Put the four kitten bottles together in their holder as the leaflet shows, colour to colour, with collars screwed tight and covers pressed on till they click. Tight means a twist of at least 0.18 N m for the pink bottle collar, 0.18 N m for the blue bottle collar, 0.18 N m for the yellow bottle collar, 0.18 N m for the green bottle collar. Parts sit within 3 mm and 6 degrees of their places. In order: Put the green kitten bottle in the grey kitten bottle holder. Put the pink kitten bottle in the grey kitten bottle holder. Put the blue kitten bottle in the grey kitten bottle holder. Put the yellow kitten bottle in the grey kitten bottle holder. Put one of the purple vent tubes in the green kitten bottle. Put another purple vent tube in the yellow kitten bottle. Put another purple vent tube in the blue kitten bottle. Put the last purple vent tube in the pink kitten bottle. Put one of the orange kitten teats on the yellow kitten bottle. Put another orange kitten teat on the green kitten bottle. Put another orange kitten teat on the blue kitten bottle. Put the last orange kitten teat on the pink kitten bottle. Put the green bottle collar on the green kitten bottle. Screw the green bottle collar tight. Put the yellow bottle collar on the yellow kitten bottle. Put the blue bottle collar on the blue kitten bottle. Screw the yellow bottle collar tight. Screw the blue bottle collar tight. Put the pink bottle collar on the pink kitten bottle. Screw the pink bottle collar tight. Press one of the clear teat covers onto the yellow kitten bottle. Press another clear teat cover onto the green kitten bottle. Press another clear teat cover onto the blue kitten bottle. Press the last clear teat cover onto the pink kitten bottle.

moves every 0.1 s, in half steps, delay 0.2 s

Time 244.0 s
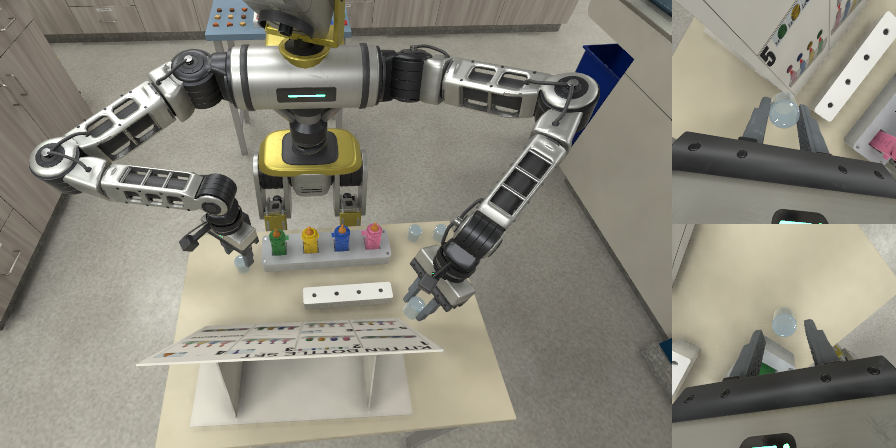C553 R442681362500600499416500555050e371622374 L535670330469594483452501588033e596594391

L413478572505504490500
L411480570505504490500e442454455
L409480569507502490500
L409482569507502490500
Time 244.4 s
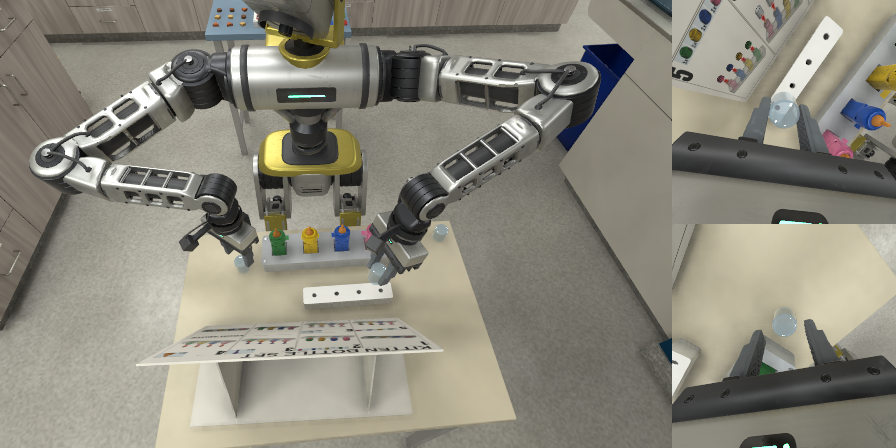C553 R442681362500600499416500554050e371622374 L516665346475596486454501589033e591587387

L411484570507502490500
L413484570505502490500
L417488568505502490500
L427492560504502492500e407472473
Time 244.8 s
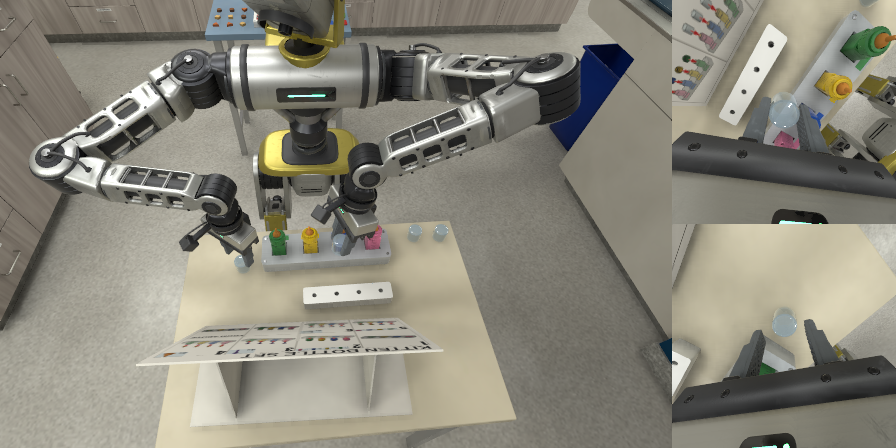C553 R442681362500600499416500554050e371622374 L498661361483598491455500590033e574578376

L446494545504502496500e427480486
L465496528502502498500e457490490
Le482500495
hold
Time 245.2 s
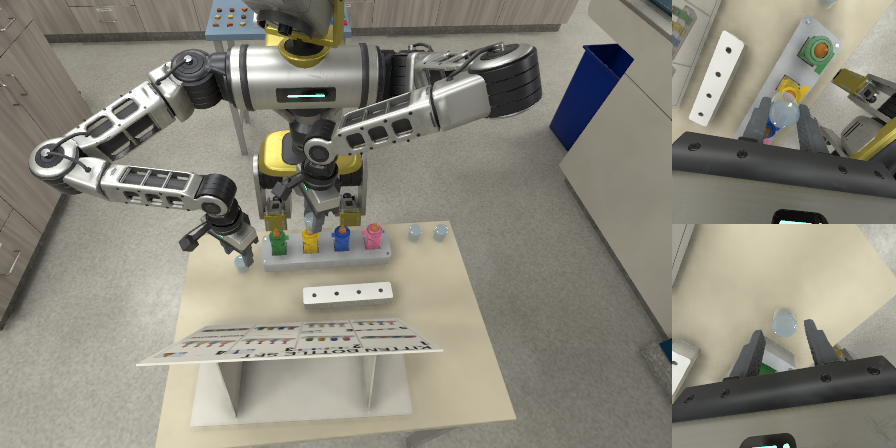C553 R442681362500600499416500554050e371622374 L484659372489599494457501590033e555572370

hold
L500500500
R500510500 L500508500
R500530500 L500524500502500500500
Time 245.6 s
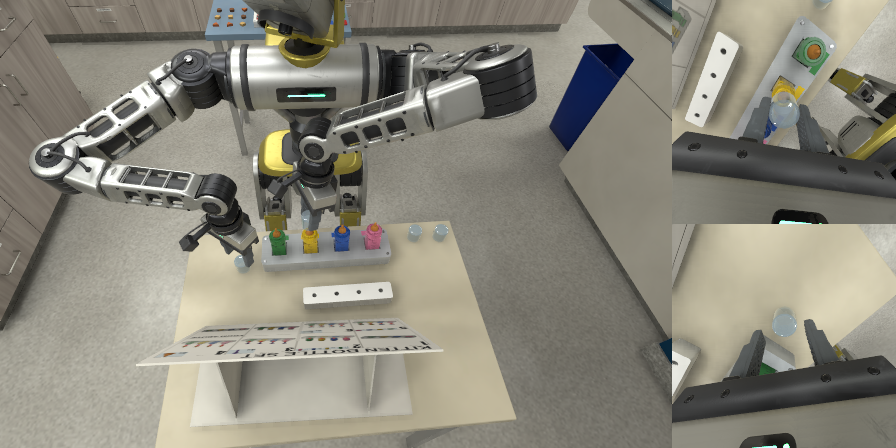C553 R442681362500600499416500554050e371622374 L483659373489599494457500590033e553571369

R500544502502502500500 L500534500
R500540500 L500534500
R500528500 L500528500
R502514502 L500522500
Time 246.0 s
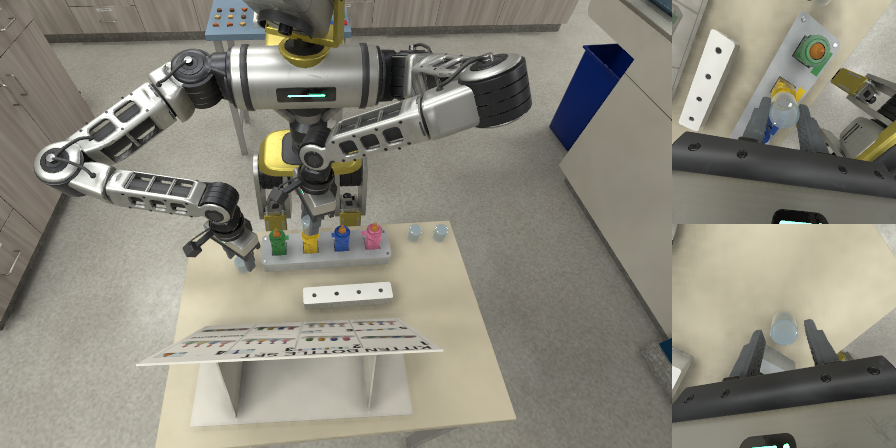C553 R442688363500600500417500555050e372625375 L483664373489599495457500590033e552574368

R500504500 L500516500
hold
R500500500500500500475
R500500500
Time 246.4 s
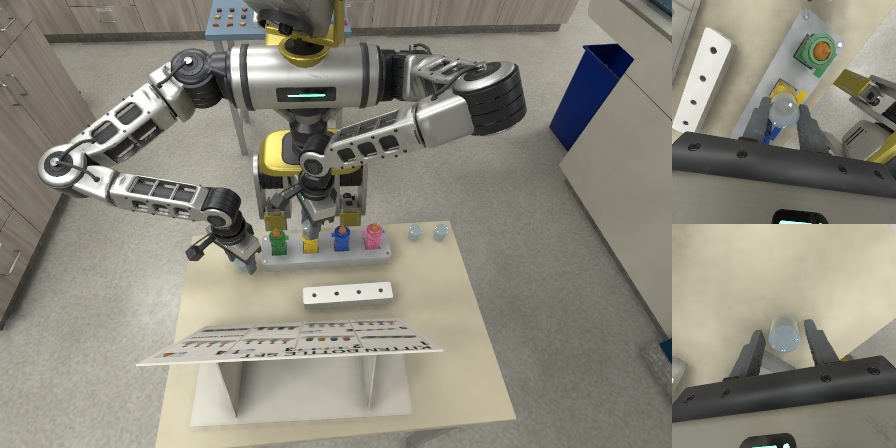C553 R443691363500600500417500555050e372626375 L483668373489599495457500590033e550576366

hold
hold
hold
hold
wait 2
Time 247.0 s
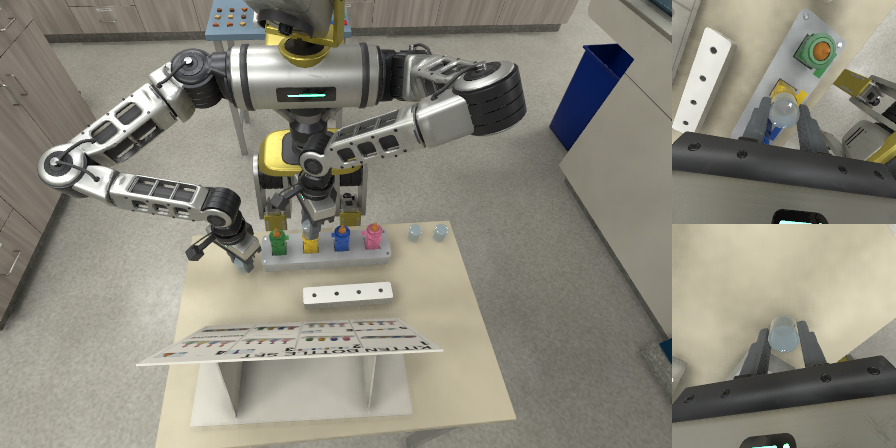C553 R443691363500600500417500555034e372626375 L483668373489599495457500590033e550576366

L500500500500500500500
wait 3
L500500500500500500517
R502500500 L500498500
L500490500
L502476498
R502490500 L509450490502492498500
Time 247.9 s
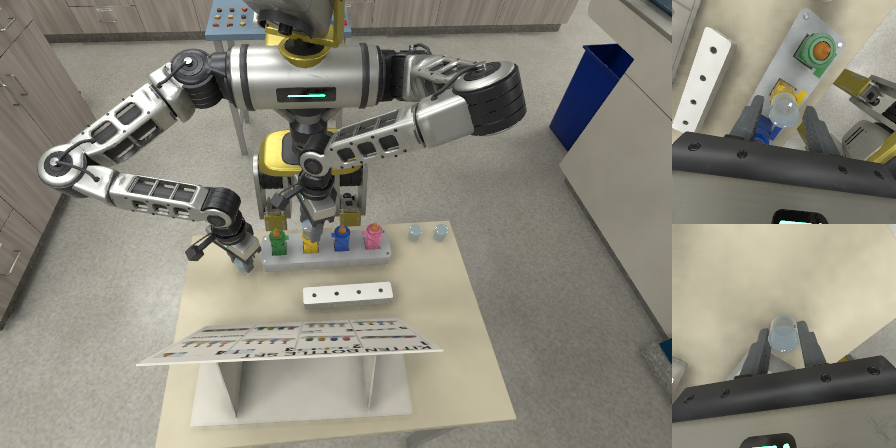C553 R443691363500600500417500555033e372626375 L483668373489599495457500590050e550576366

R504476500 L523430483502484496500
R514462497 L555432481502472496500
R524452499 L589450488504462494500
R534442498 L612478498508452492500e591486558
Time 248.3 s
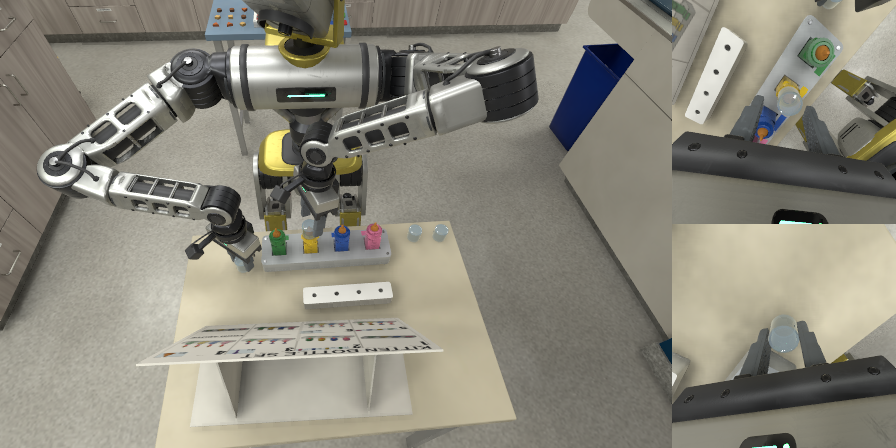C553 R443688363500600500417500555033e372626374 L485658371490599495452500588050e555572370

R540436500 L617502510508446492500
R544434502500502500500 L617522518510444492500
R548434506 L615532522510442492500
R549438510 L611542527510440494500e589552558
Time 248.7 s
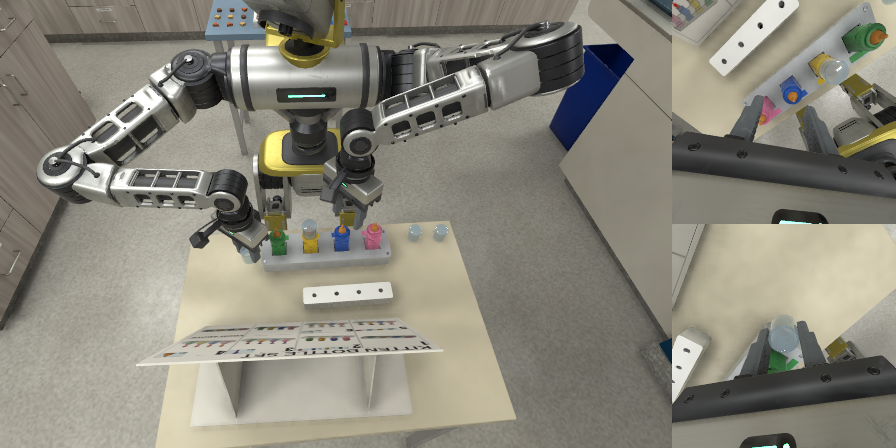C553 R450676362500600500417500555033e378623368 L506652370496600497426500567050e574569382

R547442516 L606550529512442495500e597588563
R539454524 L600560533512446495500e594616571
R532468530 L592568537510448496500e578616584
R518486531 L576572542508454496500e558598587
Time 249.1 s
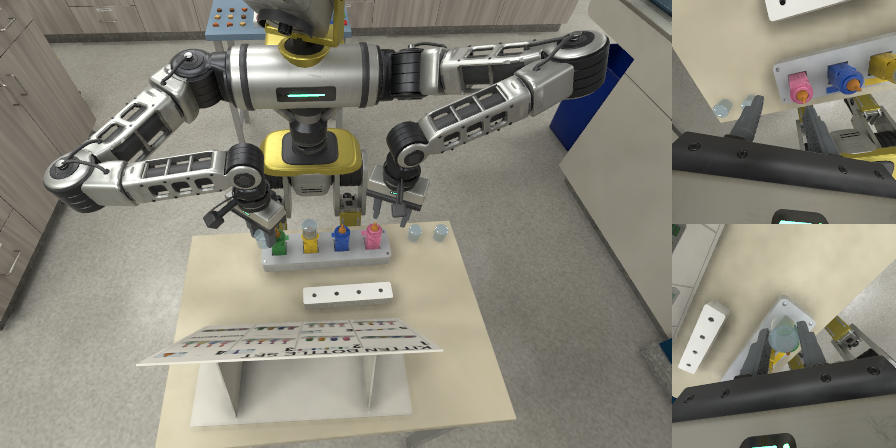C553 R460663364500600500417500556033e388617360 L530660375500600504405499530050e594581395

R507498526500502500500 L560574543508464498500e538580580
R501504514 L538564536506476498500e521550553
L519546527504486498500e509526528
L505524514500494500500
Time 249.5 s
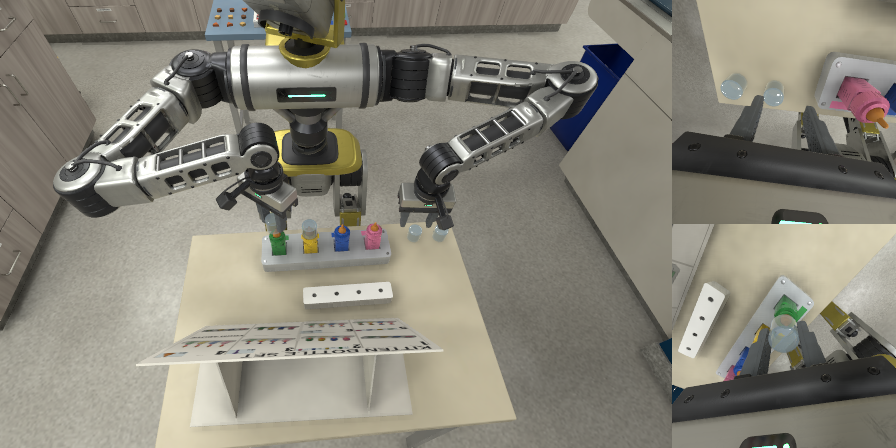C553 R464659370500600500417500556033e394616357 L546675384499599511400499497050e607602413

L500508504500498500500
L500500500
hold
R500502500 L500504500
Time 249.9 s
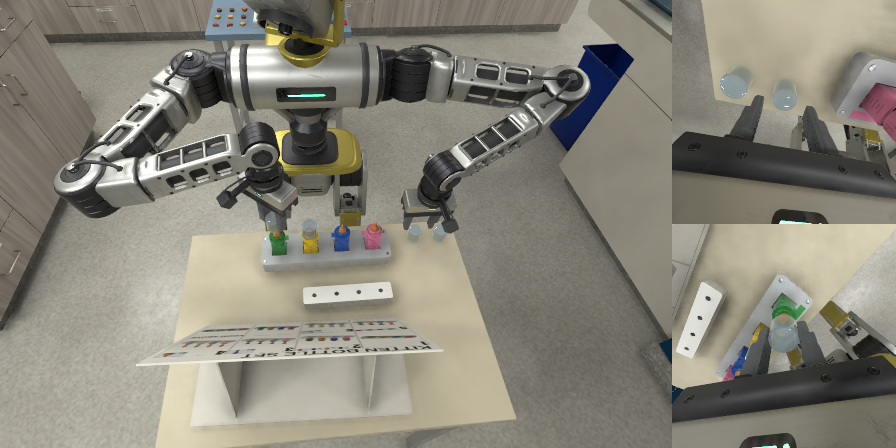C553 R464659371500600500418500557033e394616357 L549681387499599512400500491050e608606417

R500516502 L500522500
R500532502e496508502 L500540500e497518488
R500536502e496518504 L498544500
R500532500e496518504 L498536500
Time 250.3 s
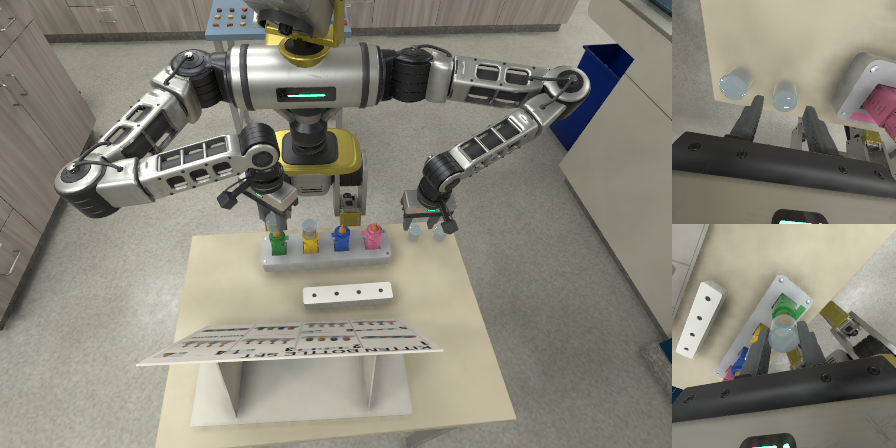C553 R464660371500600500418500557033e394617357 L549683387499599512400500491050e608606416

R500526500 L500520500
R498520500
R500512500
L500500500500500500475
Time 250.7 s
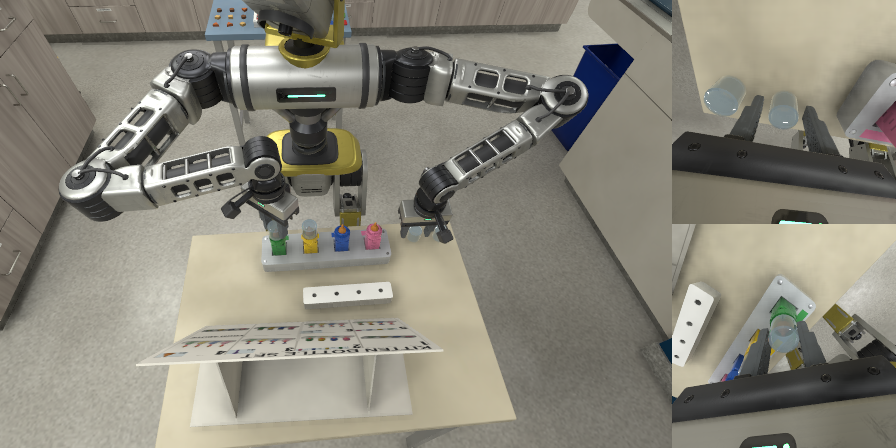C553 R464667371500600500418500557033e394620357 L548691387499599512400500491050e608609413

L500500500
hold
hold
hold
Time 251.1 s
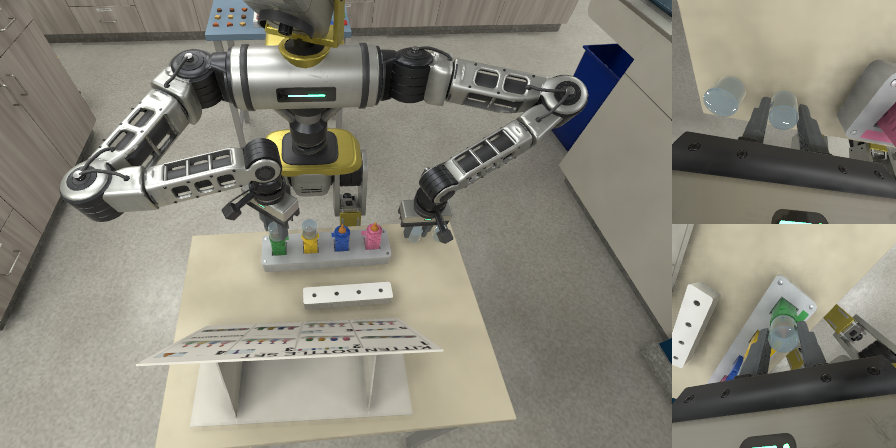C553 R464668371500600500418500557033e394620358 L549691387499599512400500491033e608609413

hold
R500500500
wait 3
R500500500500500500517 L500480496
L498458492
R500494500 L491430482
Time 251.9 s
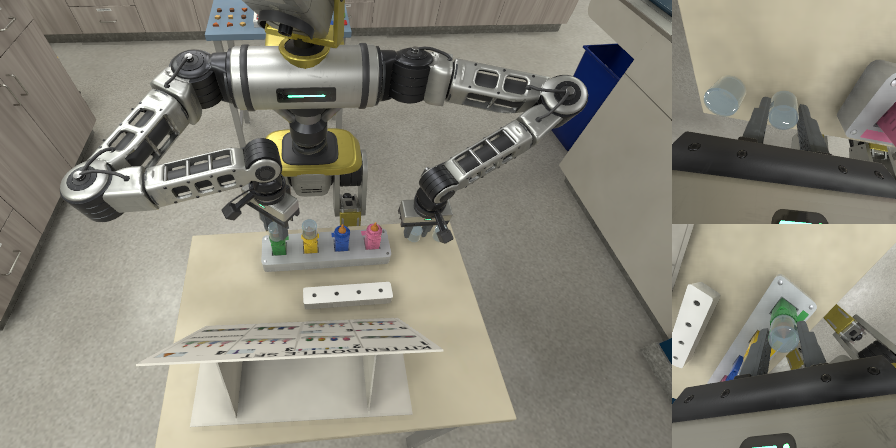C553 R464668371500600500418500557034e394620357 L549690387499599512400500491033e608609413

R498484500 L481412475
R492466496 L460404470
R481454489 L440408469e472450427
R459454476 L421420472e457442408
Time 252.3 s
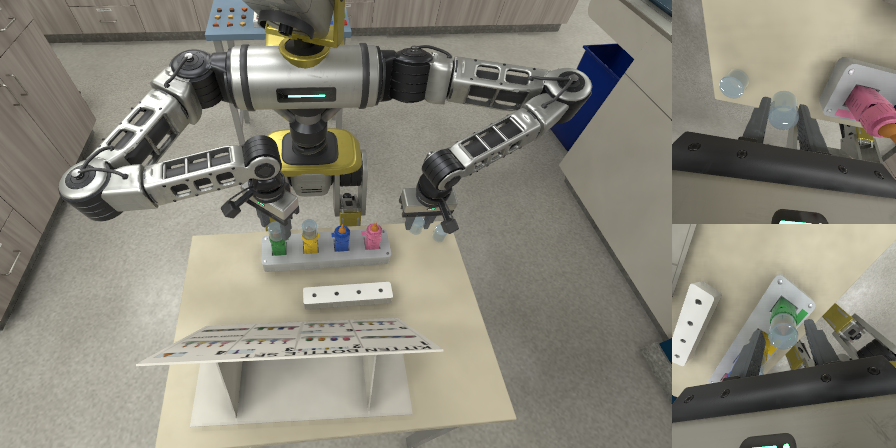C553 R464665371500600500418500557050e394619357 L546674383499599512400500491033e608605413

R436462463 L407436477500498500500e439444399
R422468458 L395456479
R420472456 L387472482
R428476460 L387488488
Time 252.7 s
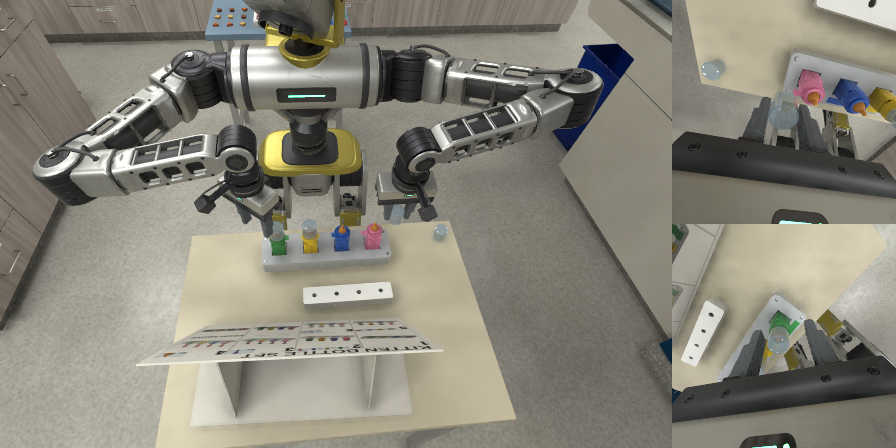C553 R454656365500600500418500557050e385614361 L528658378499599512400501490033e599594395

R436480465 L395500491
R453484472 L422512494e425492446
R467488482 L452518494
R486492491 L478514497
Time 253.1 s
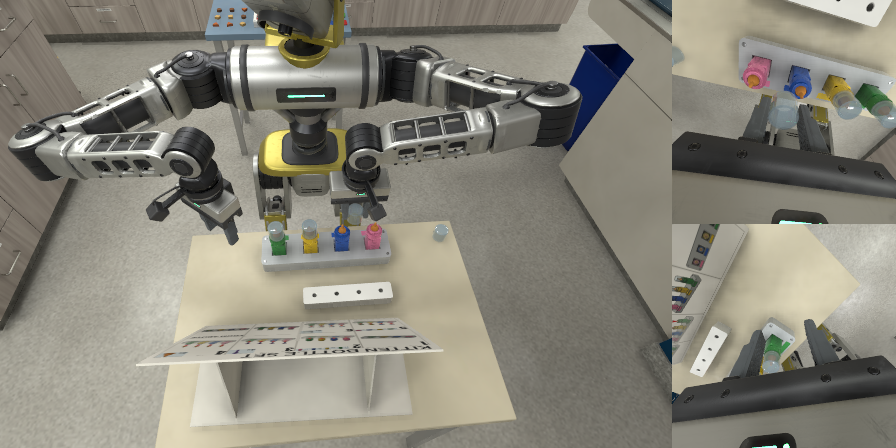C553 R439651357500600500418500557050e371611373 L505656375499599512400501490033e579588375

hold
R500500500
hold
L500504500
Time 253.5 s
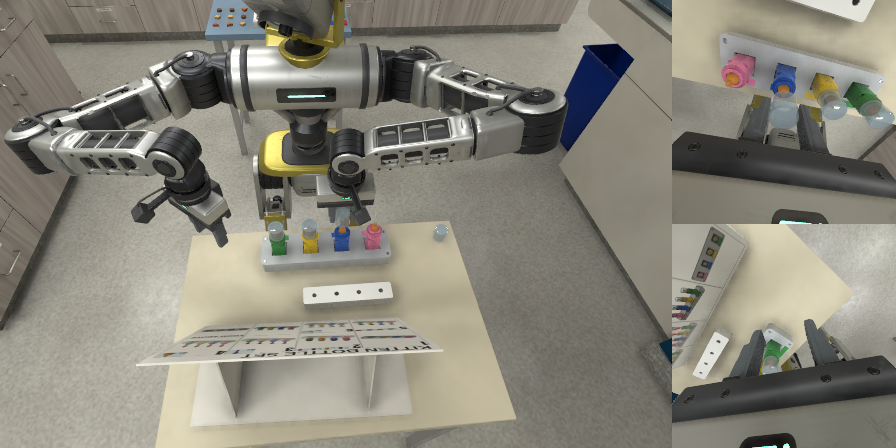C553 R436650356500600500418500557050e368610376 L501659375499599512401500490033e572588370

L502518500
L502534500
L502538500
L500534500
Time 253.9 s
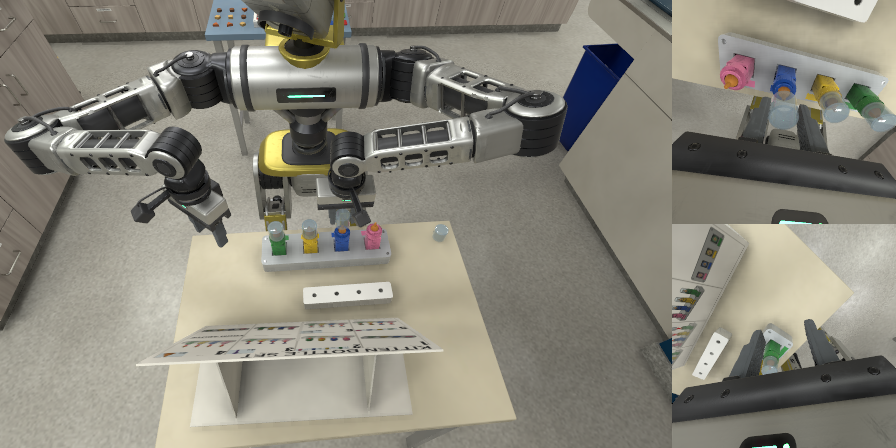C553 R436650356500600500418500557050e368610376 L501661375499599512401500490033e572589370

L502526500
L502520498
L500510498
hold
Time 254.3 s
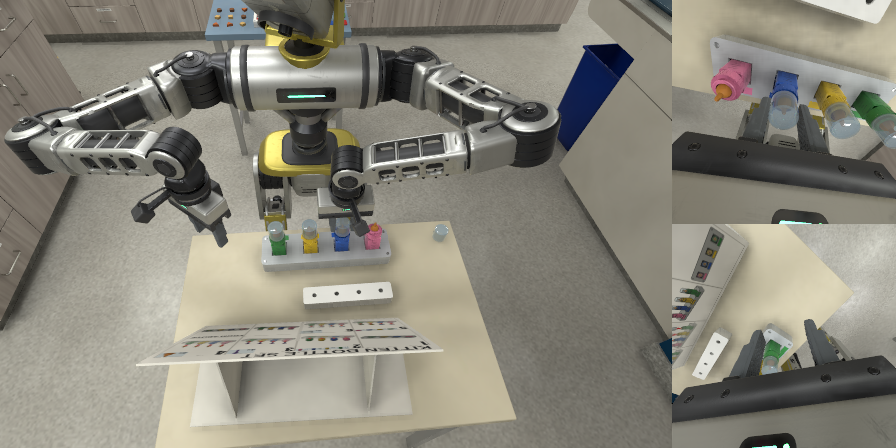C553 R436650356500600500418500557050e368611376 L501668375499599512401500490033e572593369

hold
L500500500
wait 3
L500500498500500500517
hold
L500500500
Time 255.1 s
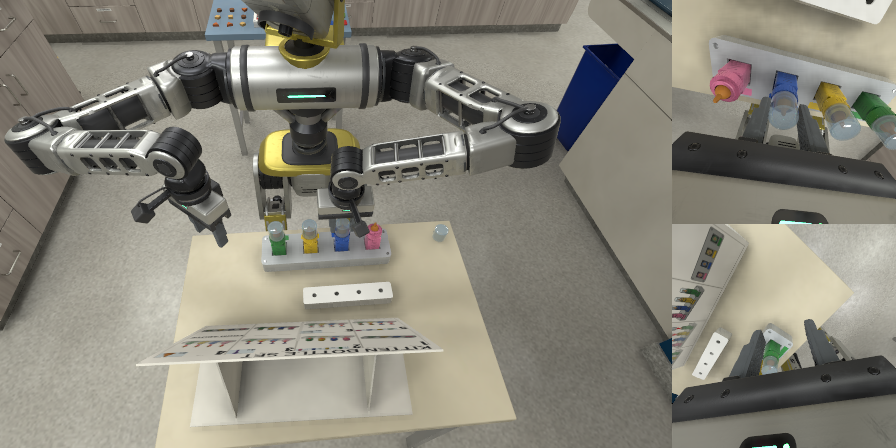C553 R436650356500600500418500557050e368611376 L501668375499599512401500490033e571593369

hold
hold
hold
L500496500
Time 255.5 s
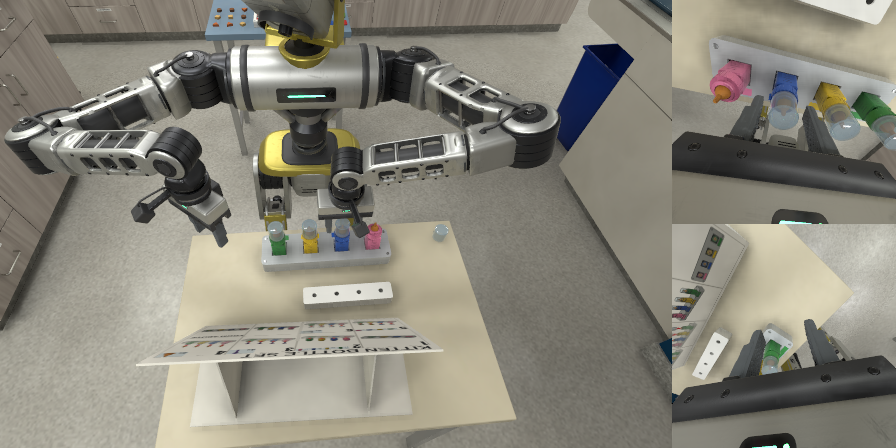C553 R436650356500600500418500557050e368611376 L501668375499599512401500490050e571593369

L502486500
L508470502500502500500
L524450507
L549448512502504500500
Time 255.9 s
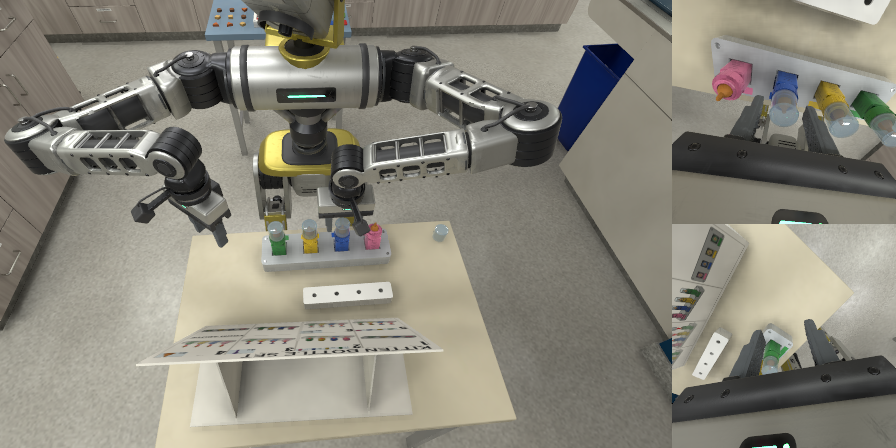C553 R436650356500600500418500557050e368611376 L502666374499599512400500490050e572593369

L581472516504506500500
L603502521504508500500
L611520525506508500500
L611530525506510500500e585534602
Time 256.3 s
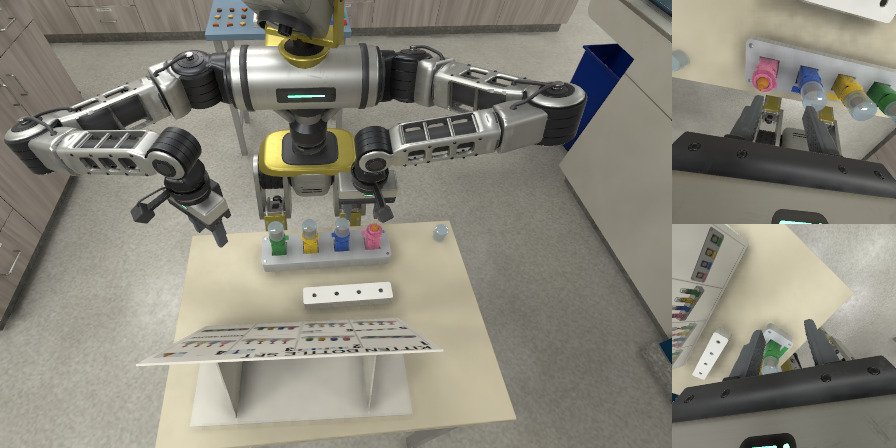C553 R436650356500600500418500557050e368611376 L515658377499599513400500494050e583590378

L609538523506510498500
L607542523504510498500
L605548523504510498500
L603552523504508498500
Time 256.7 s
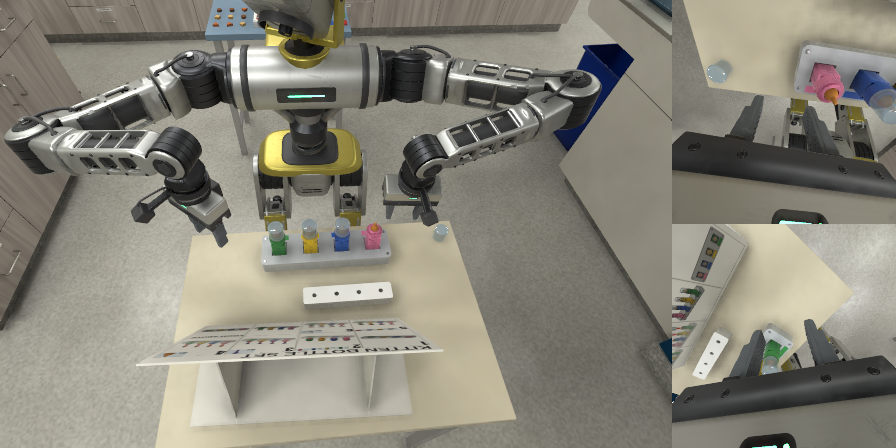C553 R436650356500600500418500557050e368611376 L538665382500599517400500500050e601597399

L599552521504508498500
L585548518504506498500
L561542511502504498500
L534532506
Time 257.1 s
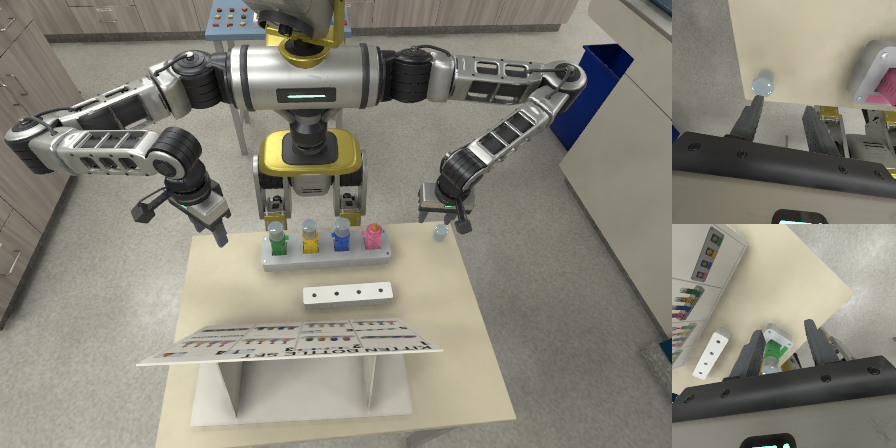C553 R436650356500600500418500557050e368611376 L559675387501598520400500506050e610606422

L516516503
hold
L500500500500500500500
hold
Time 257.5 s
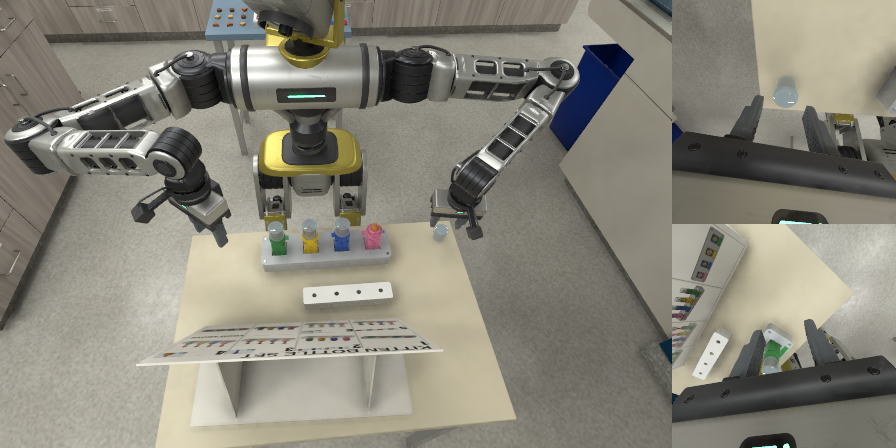C553 R436650356500600500418500557050e368611376 L566680388502598520400500508050e610609430

L498510498
L498532500
L498548500
L498546500
L498532500
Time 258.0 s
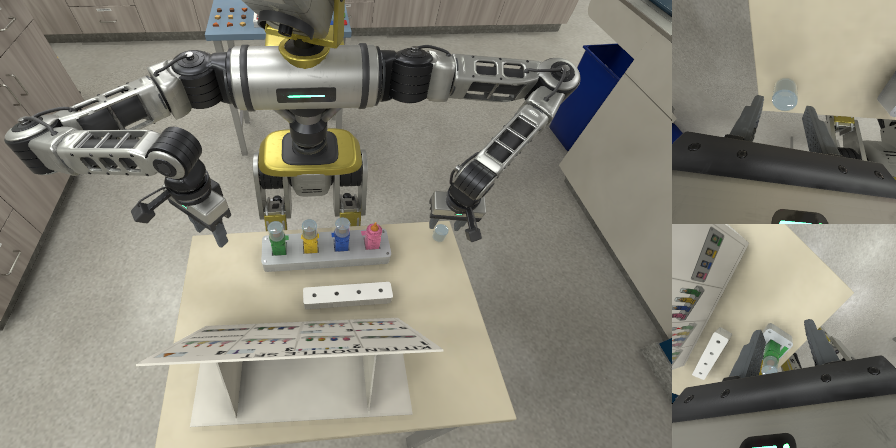C553 R436650356500600500418500557050e368610376 L565683388502598520400500508050e610609429

L500516500
hold
hold
L500500500500500500475
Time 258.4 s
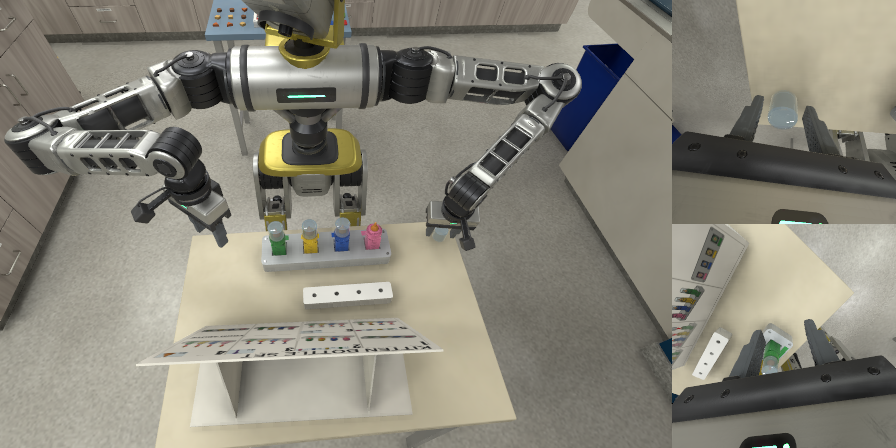C553 R436650356500600500418500557050e368610376 L565691388502598521400500508050e610610426

hold
hold
hold
hold
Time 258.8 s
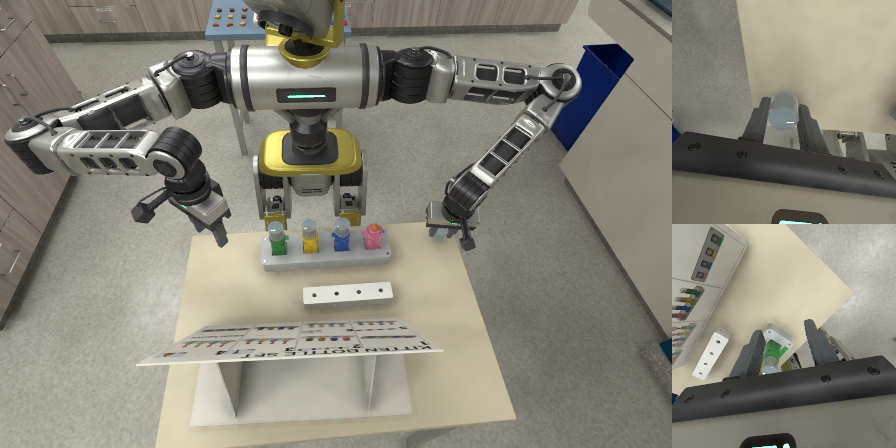C553 R436650356500600500418500557050e368611376 L565691388502598521400500508033e610610426

hold
L494480498
L484458497
L461438490
L437428481
L419428476
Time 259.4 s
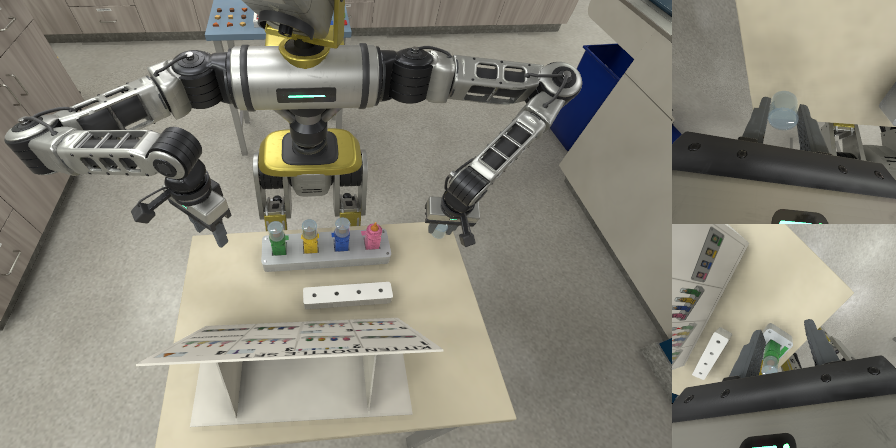C553 R436650356500600500418500557050e368611376 L563685388502598520400500507033e610609426

L409432476
L403436475e460460390
L401442475e446454389
L401448475
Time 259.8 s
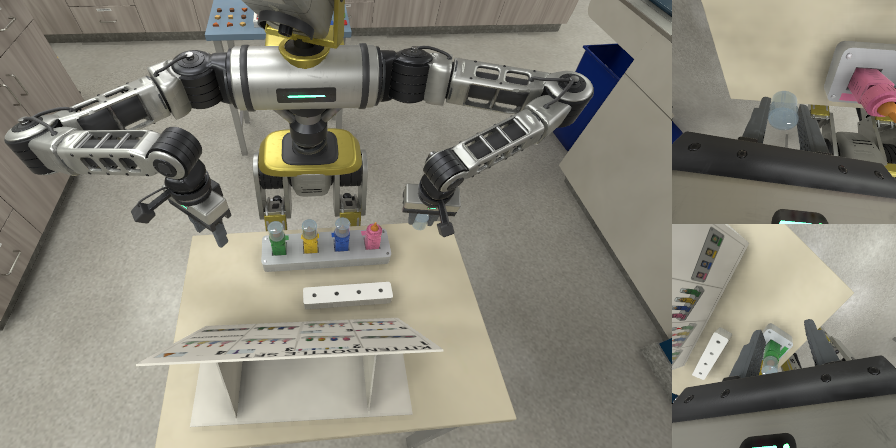C553 R436650356500600500418500557050e368611376 L545670383502598520400501508033e607605410

L407456477
L427474482
L449490486
L474500493500500502500
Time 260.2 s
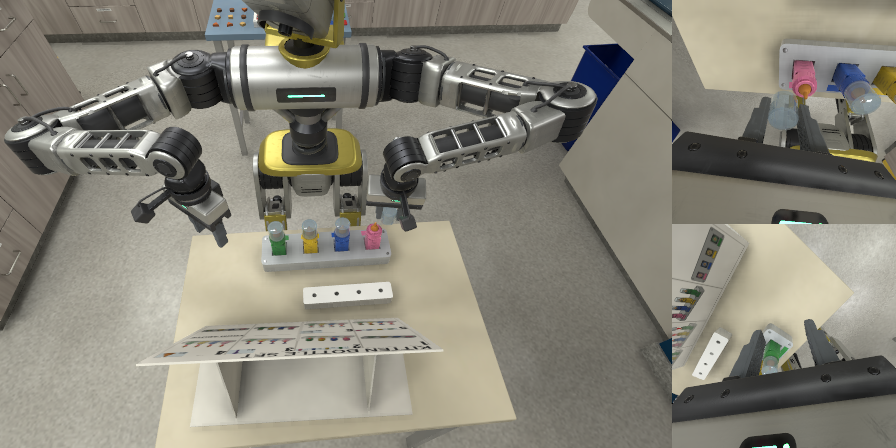C553 R436650356500600500418500557050e368610376 L525659378503598521400501508033e594596387

hold
hold
L502500500
hold
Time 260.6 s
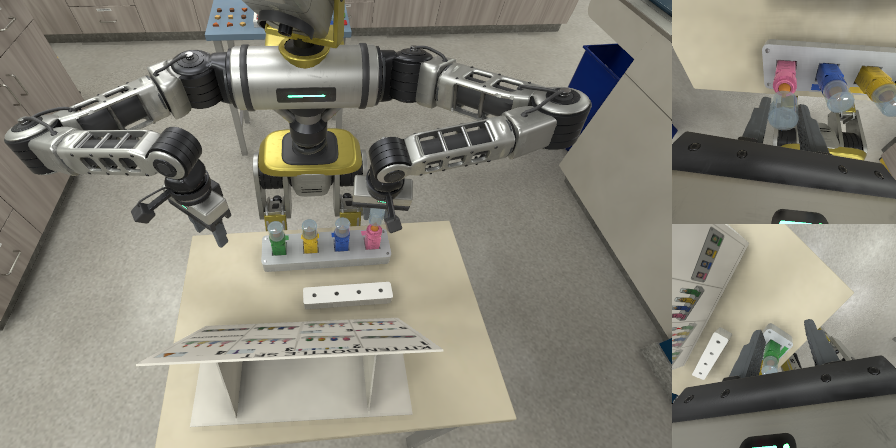C553 R436650356500600500418500557050e368610376 L520659377502598521400500508033e588595381

hold
L500518500
L500536500
L500540500
L500534500
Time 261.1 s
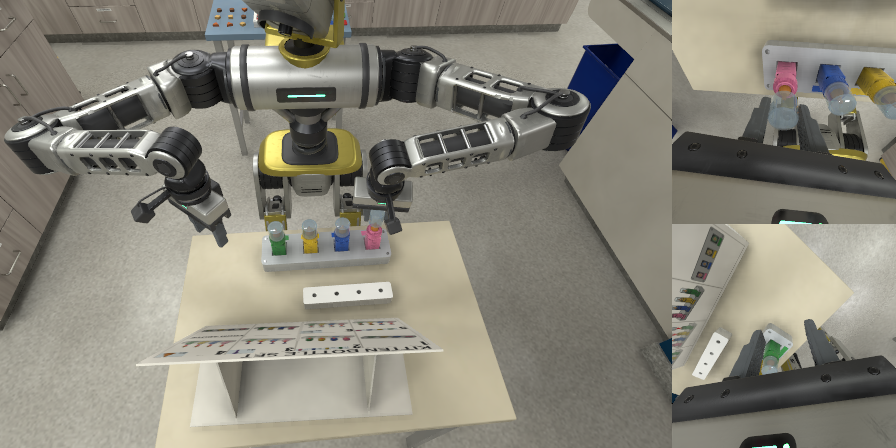C553 R436650356500600500418500557050e368610376 L520661377502598521400500508033e589595381

L502526500
L500520500
L500512500e498498498
hold
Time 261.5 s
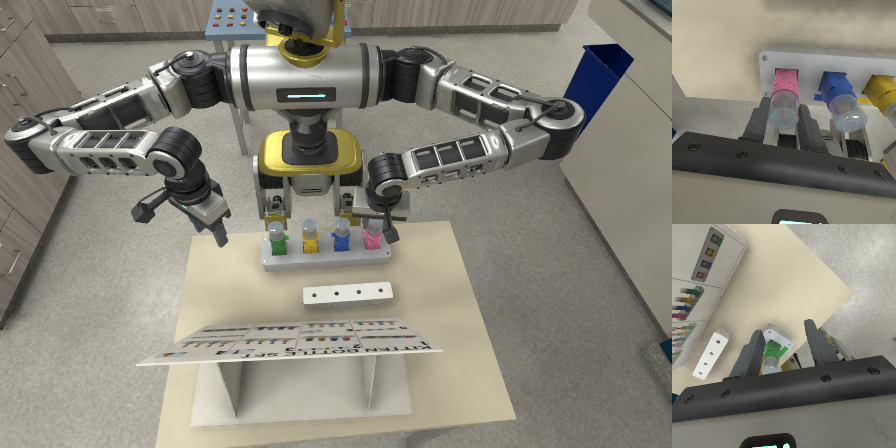C553 R436650356500600500418500557050e368610376 L520668377502598521400500508033e588599380

hold
hold
L500500500
hold
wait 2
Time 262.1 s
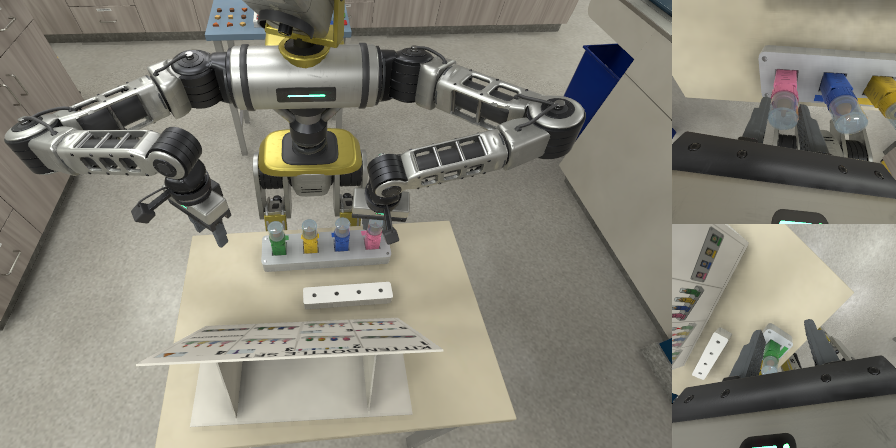C553 R436650356500600500418500557050e368610376 L520668376502598521400500508033e588598380

L500500500500500500517
hold
hold
hold
hold
